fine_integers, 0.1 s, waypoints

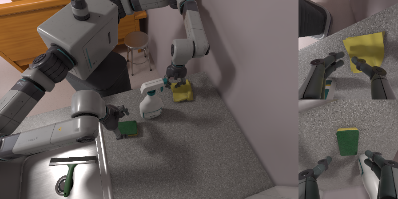R 475 -298 1002, 25 21 -95, -56 83 4, 81, tips 0 -50 145, 12 49 147, -12 48 147. L 571 7 960, 2 -3 -100, 95 32 1, 17, tips 0 16 145, 12 -17 146, -12 -18 146. Camera 663 -423 1602, -23 41 -88, 88 47 -1
47458,-29814,100225,-8155,27121,1940,8108,0,-4968,14540,1152,4862,14678,-1152,4838,14683,57092,739,95998,18157,25247,-178,1682,0,1636,14453,1152,-1711,14601,-1151,-1801,14572

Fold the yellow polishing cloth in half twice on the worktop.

47493,-29782,100215,-8154,27122,1933,8139,0,-4990,14538,1151,4897,14677,-1152,4873,14682,56871,1081,95963,15969,26811,-182,2136,0,2022,14551,1151,-1950,14618,-1151,-1858,14684
